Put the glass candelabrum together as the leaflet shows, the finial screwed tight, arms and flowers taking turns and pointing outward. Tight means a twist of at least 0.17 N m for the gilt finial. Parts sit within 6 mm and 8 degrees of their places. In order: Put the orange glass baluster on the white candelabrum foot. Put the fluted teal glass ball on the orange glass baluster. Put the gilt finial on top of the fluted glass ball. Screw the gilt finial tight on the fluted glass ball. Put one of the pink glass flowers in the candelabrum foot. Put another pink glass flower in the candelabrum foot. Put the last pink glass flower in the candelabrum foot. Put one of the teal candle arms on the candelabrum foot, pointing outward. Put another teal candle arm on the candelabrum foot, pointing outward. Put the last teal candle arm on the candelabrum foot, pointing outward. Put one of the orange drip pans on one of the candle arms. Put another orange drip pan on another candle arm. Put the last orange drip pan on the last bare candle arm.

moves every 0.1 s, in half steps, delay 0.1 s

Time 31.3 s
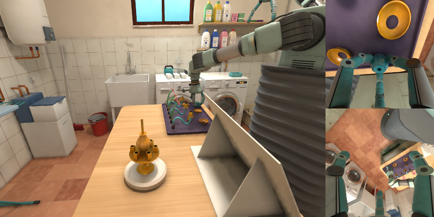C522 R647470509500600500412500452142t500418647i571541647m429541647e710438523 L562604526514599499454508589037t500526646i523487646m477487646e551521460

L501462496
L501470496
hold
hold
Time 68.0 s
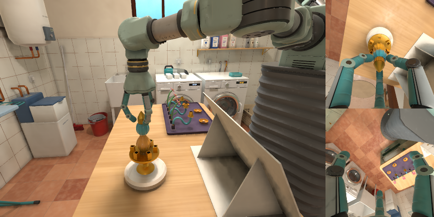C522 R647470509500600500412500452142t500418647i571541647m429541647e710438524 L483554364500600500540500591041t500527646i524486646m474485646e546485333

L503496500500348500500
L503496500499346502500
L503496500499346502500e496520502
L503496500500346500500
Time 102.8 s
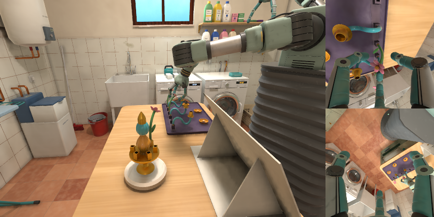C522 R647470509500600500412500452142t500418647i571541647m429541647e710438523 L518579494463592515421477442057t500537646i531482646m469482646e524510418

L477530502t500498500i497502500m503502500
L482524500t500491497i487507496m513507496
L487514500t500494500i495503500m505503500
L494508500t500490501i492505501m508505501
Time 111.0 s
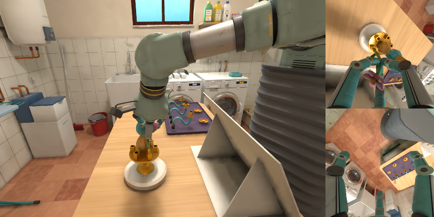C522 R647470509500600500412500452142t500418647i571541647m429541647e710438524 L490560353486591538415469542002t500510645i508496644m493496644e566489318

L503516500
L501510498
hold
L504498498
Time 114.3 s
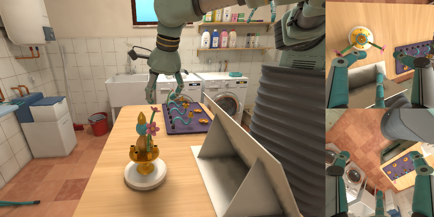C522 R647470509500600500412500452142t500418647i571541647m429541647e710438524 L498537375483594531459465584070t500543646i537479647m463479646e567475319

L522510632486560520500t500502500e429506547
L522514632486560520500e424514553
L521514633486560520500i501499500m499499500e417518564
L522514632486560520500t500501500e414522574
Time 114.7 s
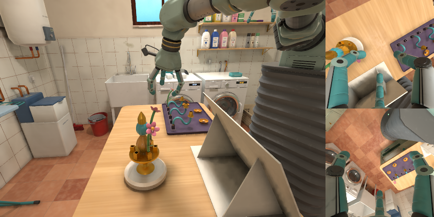C522 R647470509500600500412500452142t500418647i571541647m429541647e710438524 L501539397483594528495470595073t500545646i538478647m462478646e556475326

L522516632487560518500t500502500i502499500m498499500e413530581
L522516632487558518500t500501500e413544587
L521516633487558518500t500502500i502499500m498499500
L521516633487558518500t500501500
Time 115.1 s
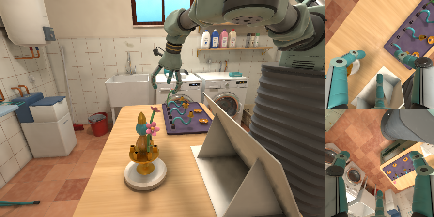C522 R647470509500600500412500452142t500418647i571541647m429541647e710438524 L504542419482595526531480593076t500546646i540477647m460477646e542479339

L521518633486560517500t500502500
L522518632486560517500t500501500
L522518632486560517500t500501500i502499500m499499500
L522518632486558517500
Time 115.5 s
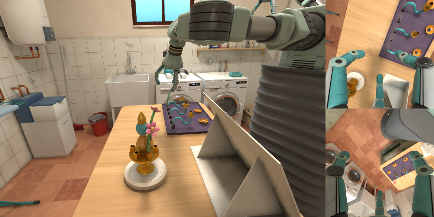C522 R647470509500600500412500452142t500418647i571541647m429541647e710438524 L507545442482595525563492577079t500548646i541476647m459476646e529490357

L521520633486558517500t500502500m498499500
L521520633486558517500
L521520633486560517500
L522520632486560517500
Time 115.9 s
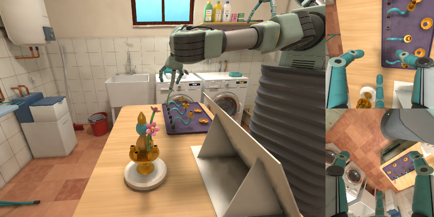C522 R647470509500600500412500452142t500418647i571541647m429541647e710438524 L510549464481596523585504552082t500549646i542475647m458475646e522502381

L521520630486560517500i501500500
L521520630486558517500
L519522632484558515500
L519522632486558514500
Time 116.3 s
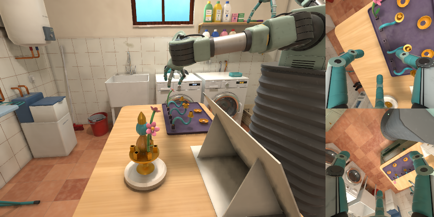C522 R647470509500600500412500452142t500418647i571541647m429541647e710438524 L513553487481596521597516519083t500550646i543475647m457475646e521506404

L519524629486558514500
L517524622488556514500
L516524605490548512500
L511524586491540511500
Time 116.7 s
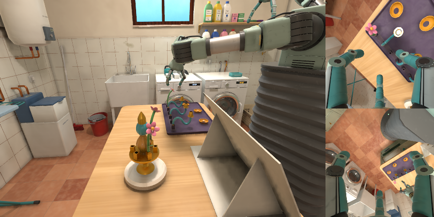C522 R647470509500600500412500452142t500418647i571541647m429541647e710438524 L516558509480596519596523484083t500550646i543475647m457475646e525506427

L508520562494528508500
L503518542496520505500
L502514525
L501512514500506503500e512498523
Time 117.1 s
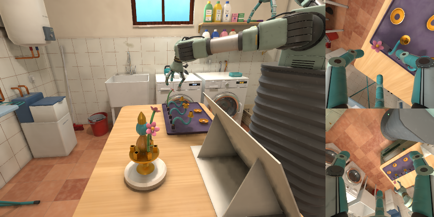C522 R647470509500600500412500452142t500418647i571541647m429541647e710438523 L517562521479596518590526464083t500550646i543475647m457475646e531506439

L500508506
hold
L501498498
hold
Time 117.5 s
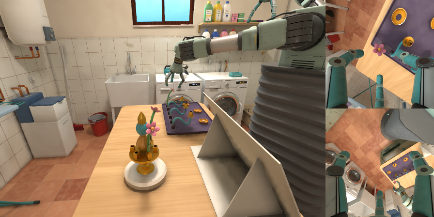C522 R647470509500600500412500452142t500418647i571541647m429541647e710438523 L517564523479596519589527462083t500550646i543475647m457475646e532506441

hold
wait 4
L497512500501500498500
L492530504
L486552507
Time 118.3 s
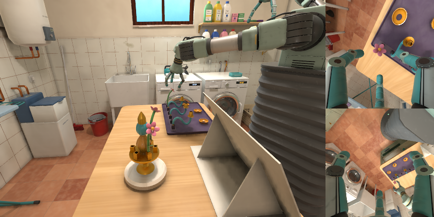C522 R647470509500600500412500452142t500418647i571541647m429541647e710438523 L516565524479596519589527462083t500550646i543475647m457475646e532506441

L484566510500502500500t500496500i496502500m504502500
L481568510t500495500
L484564510t500491500i492504500m508504500
L485554508t500488500i490506500m510506500
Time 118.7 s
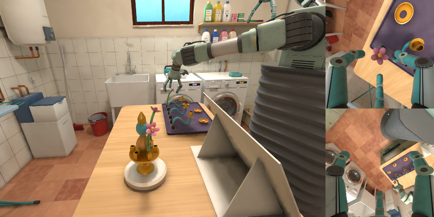C522 R647470509500600500412500452142t500418647i571541647m429541647e710438523 L513577526480596519589526462076t500546646i540477647m460477646e535512444

L488546505t500497500i495503500m505503500
L488536505t500488497i484509495m516510495
L489530504t500494500i495503500m505503500
L495520503t500490501i491505501m509505501
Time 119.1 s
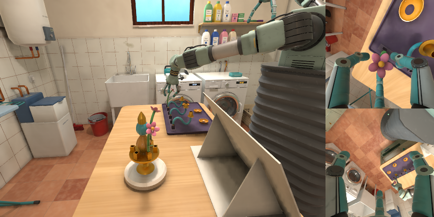C522 R647470509500600500412500452142t500418647i571541647m429541647e710438523 L510585527480596519588526461048t500534645i527485645m473485644e538516447

Lt500491501i493504502m506504502
L501500498t500489501i491505501m509505501
Lt500488500i489506500m510506500
Lt500495500i495503500m505502500
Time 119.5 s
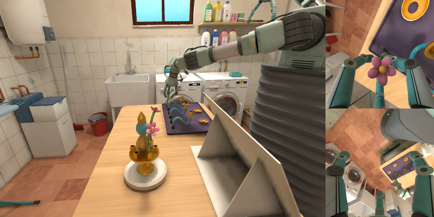C522 R647470509500600500412500452142t500418647i571541647m429541647e710438523 L509587528480596519588526461028t500522647i519489647m481489647e540518449

Lt500494500i495503500m505503500
Lt500495500i495503500m505503500
Lt500495500i495503500
Lt500495500i494503500m505503500
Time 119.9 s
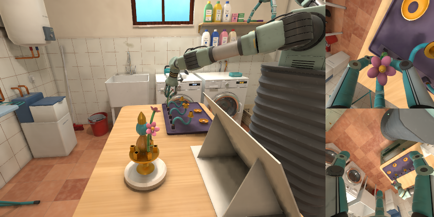C522 R647470509500600500412500452142t500418647i571541647m429541647e710438523 L509587528480596519588526461012t500514647i512493647m488493647e539518448

Lt500495500i494503500m505503500
Lt500495500i498501499m501501500
Lt500491495i486508491m513507492
Lt500481487i475515479m525514480
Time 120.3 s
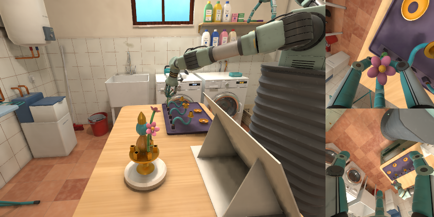C522 R647470509500600500412500452142t500418647i571541647m429541647e710438523 L509587528480596519588526462006t500510648i509494648m490494648e539518448

Lt500474481i467519470m533519470
Lt500475482m532518472
L504486498i468518472m531518473
L504476498t500476484
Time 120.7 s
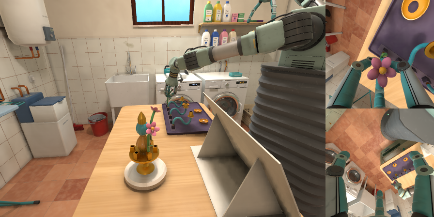C522 R647470509500600500412500452142t500418647i571541647m429541647e710438523 L509587528480596519588526462002t500508646i508495646m492495646e540518448

L504466498t500477484
L504464498
L505462497
L503466497
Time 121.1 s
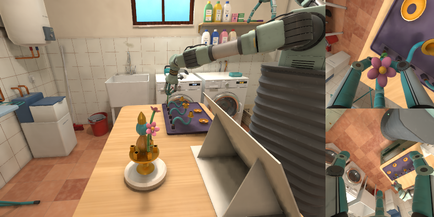C522 R647470509500600500412500452142t500418647i571541647m429541647e710438523 L510583528480596519588527461002t500508646i508495646m492495646e538515448

L503474497
hold
hold
hold
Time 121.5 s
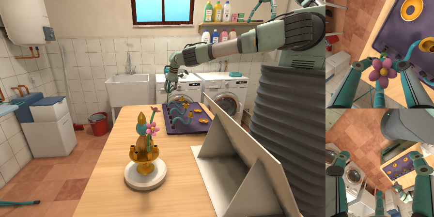C522 R647470509500600500412500452142t500418647i571541647m429541647e710438523 L510579528480596519588526462002t500508646i508495646m492495646e537513447

L499482489501496498500
L495470478501488496500
L486460451504476493500
L477460428503462490500e466492445
L468462405505450488500
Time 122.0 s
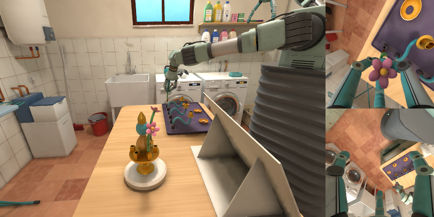C522 R647470510500600500412500452142t500418647i571541647m429541647e710438523 L509576525480596519591525467002t500508646i508495646m492495646e535511444

L466466392504444485500
L464470385504440485500
L466474382503438484500
L468476383503438484500
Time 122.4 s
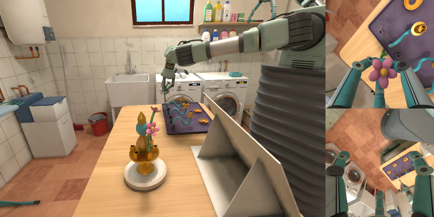C522 R647470509500600500412500452142t500418647i571541647m429541647e710438523 L503570508482597516598518497002t500508646i508495646m492495646e527510429

L469478382503438484500
L469480382503438484500
L469480382500436484500
L469480382499436486500
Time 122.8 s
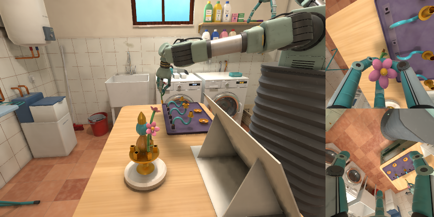C522 R647470509500600500412500452142t500418647i571541647m429541647e710438523 L497567488486598512594509532002t500508646i508495646m492495646e522508412

L472482382499436486500
L472484382498438487500
L470484383499438489500i468517472m531519472
L470484383498436490500
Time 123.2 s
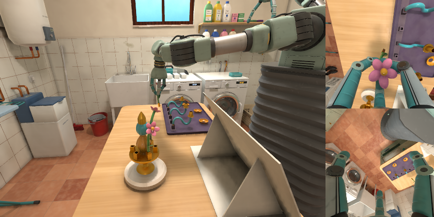C522 R647470509500600500412500452142t500418647i571541647m429541647e710438523 L491565468491599508576502565002t500508645i508496646m492495646e521506397

L470484380496436489500
L472482382496436489500
L472482382495436490500
L472482382494436492500
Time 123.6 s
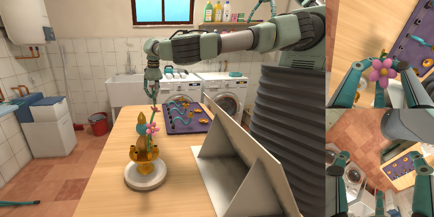C522 R647470509500600500412500452142t500418647i571541647m429541647e710438523 L486563449495600503548499588002t500508645i508495646m491495646e521503383

L473484380494436492500
L473484380492436494500
L472484382492436494500
L472486382491436495500
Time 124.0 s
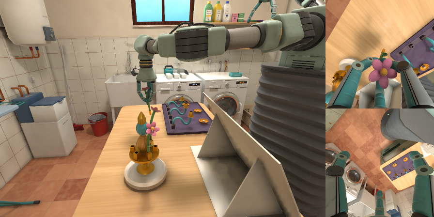C522 R647470509500600500412500452142t500418647i571541647m429541647e710438524 L481560429499600499512501599002t500508645i508495646m491495646e523499372

L472486382491438495500
L472486382490438497500
L472488382490438497500
L472488382488436498500
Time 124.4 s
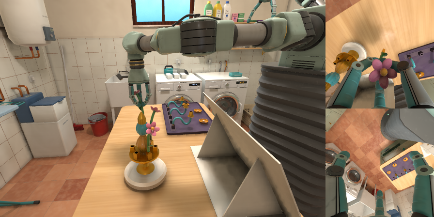C522 R647470509500600500412500452142t500418647i571541647m429541647e710438524 L475559409504600495475506597002t500508645i508495646m491495646e526495364

L476486383487436497500
L482482382487436497500
L489480383484438497500
L498480388484442497500
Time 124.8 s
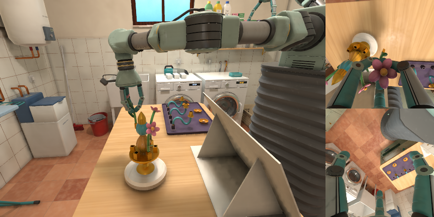C522 R647470509500600500412500452142t500418647i571541647m429541647e710438524 L470557389509599490442513580002t500508645i508495646m491495646e527493360

L504480399484446497500
L509484416487456497500
L512488434490464497500
L510496454491476498500
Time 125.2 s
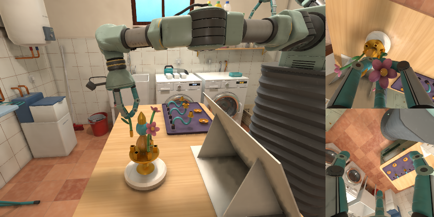C522 R647470509500600500412500452142t500418647i571541647m429541647e710438524 L470554371515598486420520556002t500508645i508495646m491495646e528492357

L509502468493484499500
L507506482
L506506490497494500500
L507504495500498500500
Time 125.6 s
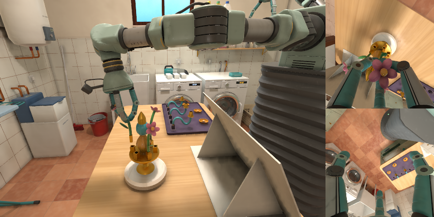C522 R647470509500600500412500452142t500418647i571541647m429541647e710438524 L471555365518597484414523546002t500508645i508495646m491495646e529491357

hold
L504498498i467516472
hold
hold
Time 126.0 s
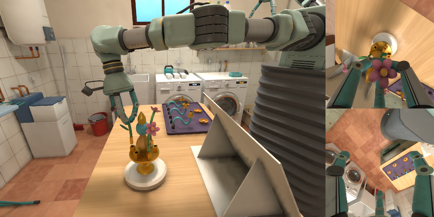C522 R647470509500600500412500452142t500418647i571541647m429541647e710438524 L471556364518597484414524545002t500508645i508495646m491495646e529491356

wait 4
L506498500
hold
L506496500
Lm532518472
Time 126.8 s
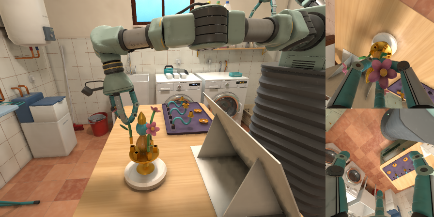C522 R647470509500600500412500452142t500418647i571541647m429541647e710438524 L471556364518597484414524545002t500508645i507495646m491495646e529491357

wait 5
L503504500503502500500
L503512500504504498500
L503516500504504498500
L504516501
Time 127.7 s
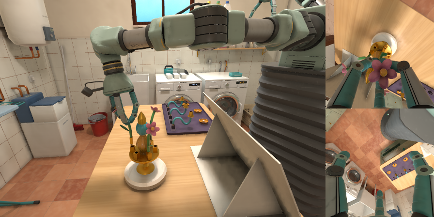C522 R647470509500600500412500452142t500418647i571541647m429541647e710438524 L471556364518597485414523546002t500508645i507495646m491495646e529492357

L504512501
L504510498
L504510498
L504510498
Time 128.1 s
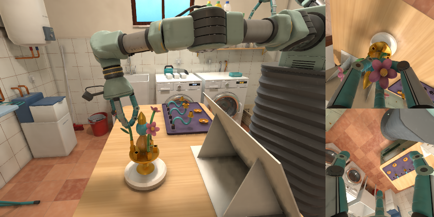C522 R647470509500600500412500452142t500418647i571541647m429541647e710438524 L471559365519597485415524547002t500508645i507495646m491495646e529492357

hold
hold
hold
Lt500478485i468518471m532517471
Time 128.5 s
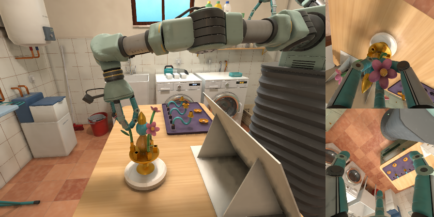C522 R647470509500600500412500452142t500418647i571541647m429541647e710438524 L471561365519597485415524547002t500508645i507495646m491495646e528493358

hold
hold
L504504498
L506512500
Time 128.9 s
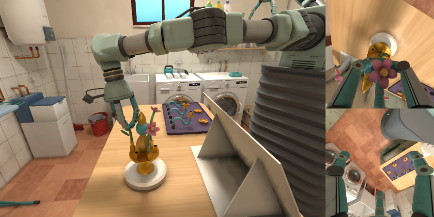C522 R647470509500600500412500452142t500418647i571541647m429541647e710438524 L471561365519597485415524547002t500508645i508495646m492494646e528493358

L506518500
L506516500
L504510498
hold
